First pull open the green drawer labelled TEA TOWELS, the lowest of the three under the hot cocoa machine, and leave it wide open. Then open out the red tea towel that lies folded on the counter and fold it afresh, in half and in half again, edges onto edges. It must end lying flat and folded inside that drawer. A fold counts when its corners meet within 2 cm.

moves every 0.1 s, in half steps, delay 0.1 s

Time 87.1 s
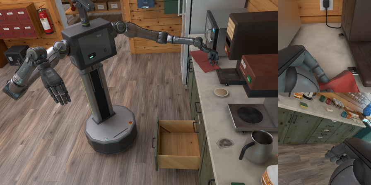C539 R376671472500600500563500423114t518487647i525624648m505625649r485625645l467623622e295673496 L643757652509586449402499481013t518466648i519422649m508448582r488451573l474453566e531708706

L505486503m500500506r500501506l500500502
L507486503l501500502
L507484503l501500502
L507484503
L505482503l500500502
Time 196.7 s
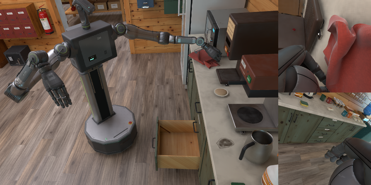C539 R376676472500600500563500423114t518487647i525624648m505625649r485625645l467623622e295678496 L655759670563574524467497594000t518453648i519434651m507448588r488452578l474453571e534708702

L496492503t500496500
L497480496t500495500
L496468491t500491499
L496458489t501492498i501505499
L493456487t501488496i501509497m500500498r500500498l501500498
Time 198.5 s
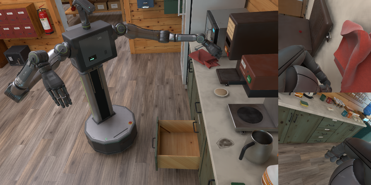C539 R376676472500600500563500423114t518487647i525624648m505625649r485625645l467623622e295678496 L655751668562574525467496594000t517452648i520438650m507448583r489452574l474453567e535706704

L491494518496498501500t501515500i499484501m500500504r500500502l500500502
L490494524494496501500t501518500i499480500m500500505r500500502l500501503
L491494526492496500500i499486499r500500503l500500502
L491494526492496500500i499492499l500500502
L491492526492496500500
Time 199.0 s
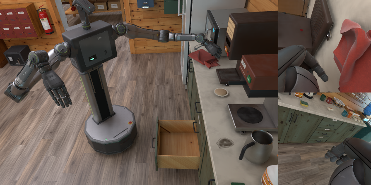C539 R376676472500600500563500423114t518487647i525624648m505625649r485625645l467623622e295678496 L654751670562575524466498594016t518468648i519421650m507448588r489452577l474453570e534705708

L489494527
L488498525494496501500l501500500
L488506523
L489516518496498501500
L490524514
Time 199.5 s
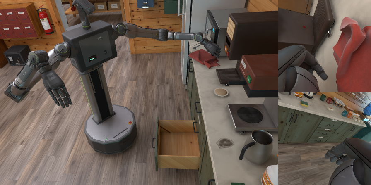C539 R376676472500600500563500423114t518487647i525624648m505625649r485625645l467623622e295678496 L652751675561576522463502593020t518471648i518418650m507448588r489452578l475453571e532705713

L492530510
L493530505
L493526503
L493524503
L493518503
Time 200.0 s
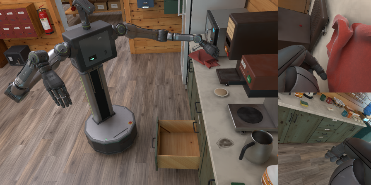C539 R376676472500600500563500423114t518487647i525624648m505625649r485625645l467623622e295678496 L651757677561577522463503593020t518471648i518418650m507448588r489452578l475453571e531708714

hold
hold
L496500501
hold
Lt501500500
hold
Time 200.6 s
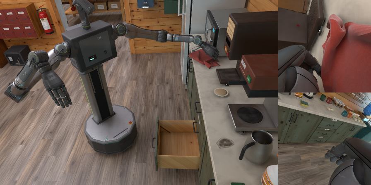C539 R376676472500600500563500423114t518487647i525624648m505625649r485625645l467623622e295678496 L651759677561576522463503593019t517470648i518418650m507448588r489452578l475453571e531709714

hold
L498500498t501497500i499504500
L499500496t501495500i500507500
L501500494
L501500494t502495500i501508499
L502500491t502495500i501507500
L500500492t502495500i500506500
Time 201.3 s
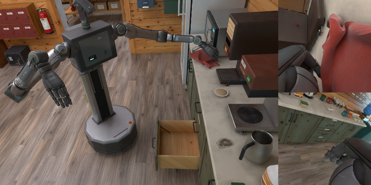C539 R376676472500600500563500423114t518487647i525624648m505625649r485625645l467623622e295678496 L651759676561576522463503593010t516465648i519427649m507448588r489452578l475453571e531709713

L502500491t502495500i500505500
L500500492t502495500i501506500
L500500492t502495500i501506500
L500500492t502494500i501506500
L500500492t502494500i501506499
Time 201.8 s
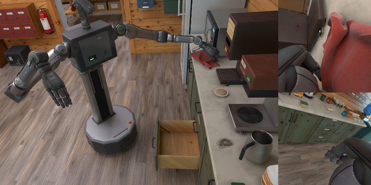C539 R376676472500600500563500423114t518487647i525624648m505625649r485625645l467623622e295678496 L652759675561576522463503593000t517459648i520436650m507448588r489452578l475453571e532709711

L500500492t501494500i501506499
Lt501493500
Lt502495499i500503499
Lt502490496i501509497m500500498r500500499l500500499
Lt503485495i502515495m500500496r500500496l500500497
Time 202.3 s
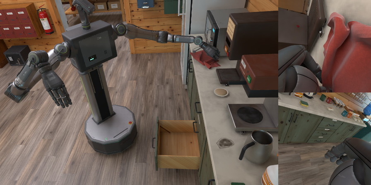C539 R376676472500600500563500423114t518487647i525624648m505625649r485625645l467623622e295678496 L652759674561576522463503593000t516456649i520438650m507448588r489452578l475453571e532709710

L498488498t504482494i503516494
L497474496m500500496r500500496l501499497
L497460496m500500496r499500497l501499497
L497454496t503484495i502513495m500500496r499500497l501499497
L495452497m500500496r500499497l500500497
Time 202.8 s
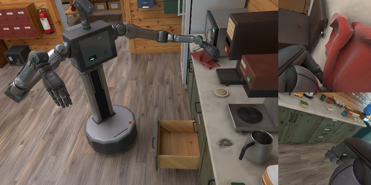C539 R376676472500600500563500423114t518487647i525624648m505625649r485625645l467623622e295678496 L652756673561577522463503593000t516456649i521439649m507448582r488452573l475452566e532707711

L495454497m500500496r500499497l500500497
L495466497i502514495r500499497
Lm500500497r500499497l500499498
L498490500t502483495m500499497l500499498
Li500515494r499499498
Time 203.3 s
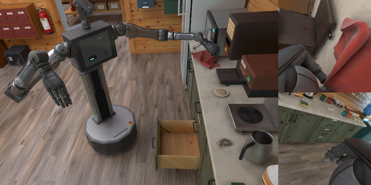C539 R376676472500600500563500423114t518487647i525624648m505625649r485625645l467623622e295678496 L652750672561577522463503593000t517456649i522440649m507448577r488451569l474452562e533705713

Lt502482494i500515494m500499499r499498499l500499499
hold
Lr500499499
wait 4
L485480487502498498500
L474462470504494497500
